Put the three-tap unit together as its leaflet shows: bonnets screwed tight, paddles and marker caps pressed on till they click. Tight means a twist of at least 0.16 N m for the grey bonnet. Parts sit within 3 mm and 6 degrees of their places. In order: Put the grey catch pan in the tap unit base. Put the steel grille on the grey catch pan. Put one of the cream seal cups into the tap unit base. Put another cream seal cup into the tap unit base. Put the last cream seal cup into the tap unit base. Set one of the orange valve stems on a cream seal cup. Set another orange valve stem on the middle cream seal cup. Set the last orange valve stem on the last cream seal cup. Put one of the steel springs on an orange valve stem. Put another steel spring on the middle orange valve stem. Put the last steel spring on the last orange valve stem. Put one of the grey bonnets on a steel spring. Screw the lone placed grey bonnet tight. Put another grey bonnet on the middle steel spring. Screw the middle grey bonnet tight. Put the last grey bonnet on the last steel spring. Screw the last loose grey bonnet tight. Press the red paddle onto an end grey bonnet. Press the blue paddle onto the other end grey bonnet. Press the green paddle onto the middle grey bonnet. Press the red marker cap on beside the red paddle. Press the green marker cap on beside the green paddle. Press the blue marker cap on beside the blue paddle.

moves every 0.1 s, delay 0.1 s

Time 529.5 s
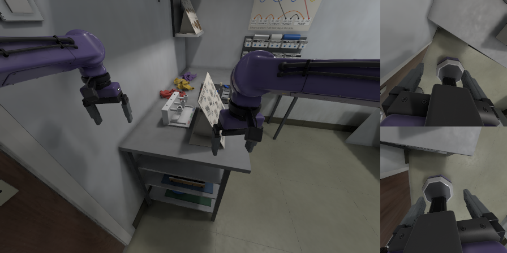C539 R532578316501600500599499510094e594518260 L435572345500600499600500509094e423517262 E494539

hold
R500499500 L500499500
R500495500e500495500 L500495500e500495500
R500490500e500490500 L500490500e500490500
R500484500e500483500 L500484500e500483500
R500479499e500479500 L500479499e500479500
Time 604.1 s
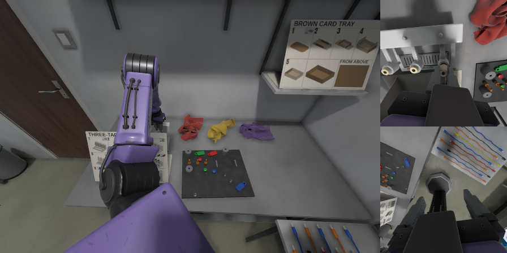C546 R593576246500600499559499419094e576515163 L452660399500600499595500468018e467542345 E553545

L500509500
L500510500
L500511500
L500510500
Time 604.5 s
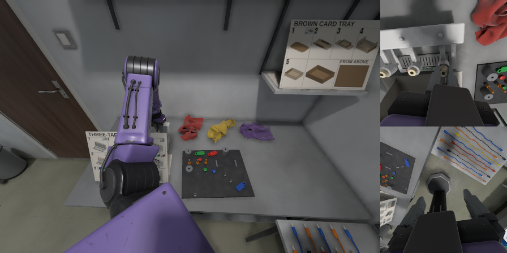C546 R593576246500600499559499419094e576515163 L452663399500600499595500468018e467545346 E553545

L500507499
hold
hold
hold
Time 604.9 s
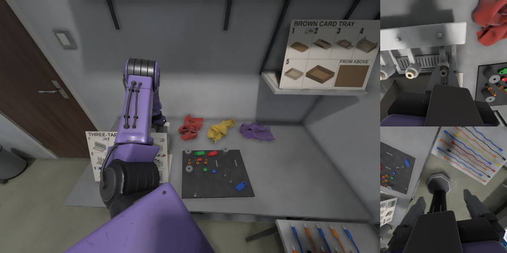C546 R593576246500600499559499419094e576516163 L452665399500600499595500468018e466546347 E553545

L500500500500500500516
hold
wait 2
L500497500
L500485500
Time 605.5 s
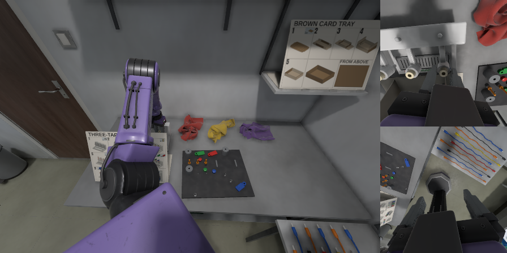C546 R593576246500600499559499419094e576515163 L452665399500600499595500468034e466546347 E553545

L504471500500499500500
L520460503500497500500e520475487
L539458506500494500492
L558467507500492500500
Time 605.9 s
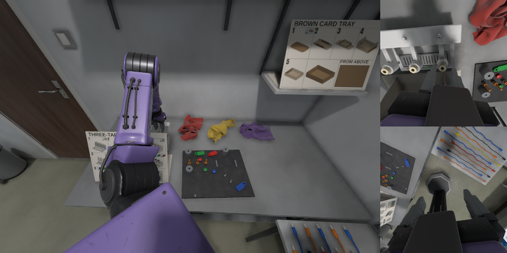C546 R593576246500600499559499419094e577515163 L454657399500600500595500470034e469540344 E553545

L570480504500490500500
L576492496499489500500
L577500488499488500500
L574507479500487500500
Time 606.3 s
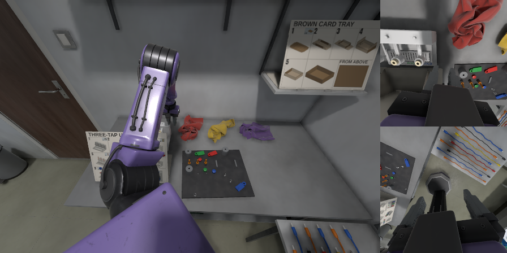C546 R593576246500600499559499419094e576516163 L477648400500600500598500481026e484536339 E553545

L570512471500487500500
L563517462500487499500
L557520455500487499500e539503476
L550524448500488499500
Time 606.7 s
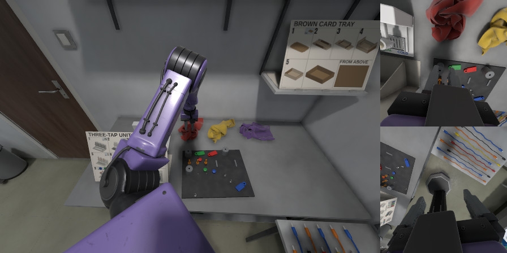C546 R593576246500600499559499419094e576516163 L503652390500600500600500497026e500537332 E553545

L544527443500489500500
L537530438500489500500
L530533438499490500500
L520532448499492499500
